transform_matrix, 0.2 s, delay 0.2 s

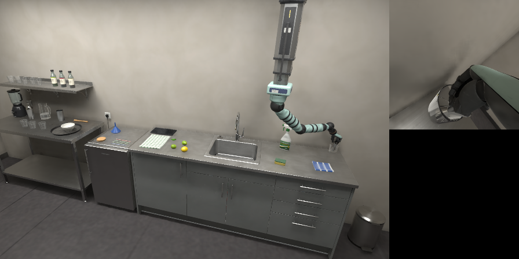R 488 -543 99, 5 0 -100, 57 -82 3, 0, tips 16 43 120, 21 55 123, 5 56 122, -12 43 56, -28 40 51. Base. Camera -2067 -225 1172, 82 40 -40, 44 -90 1
matrix: 0.818 0.573 0.052 0.488 0.573 -0.819 0.001 -0.543 0.043 0.029 -0.999 0.099; gripper: 0.000; thumb: 0.016 0.043 0.120; index: 0.021 0.055 0.123; middle: 0.005 0.056 0.122; ring: -0.012 0.043 0.056; little: -0.028 0.040 0.051
base: 0.000 0.000 0.000

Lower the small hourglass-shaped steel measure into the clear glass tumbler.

matrix: 0.818 0.573 0.052 0.487 0.573 -0.819 0.001 -0.543 0.043 0.029 -0.999 0.099; gripper: 0.026; thumb: 0.015 0.023 0.124; index: 0.023 0.071 0.125; middle: 0.005 0.070 0.125; ring: -0.012 0.041 0.063; little: -0.027 0.038 0.056
